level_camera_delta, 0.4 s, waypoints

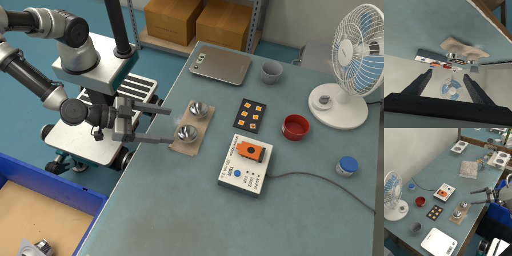R -78 764 526, 91 39 11, -12 0 99, 96. Camera 890, -1 83 56, 100 1 0

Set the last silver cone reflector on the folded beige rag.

R482480490500500500500
